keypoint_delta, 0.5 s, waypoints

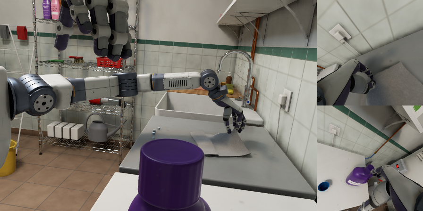R -85 8 315, 0 100 0, 77 0 -63, 96, tips 15 -12 123, 21 106 124, 4 106 125, -13 107 122, -28 104 102. L 308 318 956, 2 100 -7, -98 0 -18, 19, tips 19 -40 124, 21 -58 126, 4 -90 126, -12 -107 121, -28 -83 109. Base. Camera 1228, 2 24 97, 100 -7 0

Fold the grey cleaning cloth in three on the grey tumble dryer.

L481489492529501520501498513t500494498i500506498m500500500r500501500l500500500 B500500500
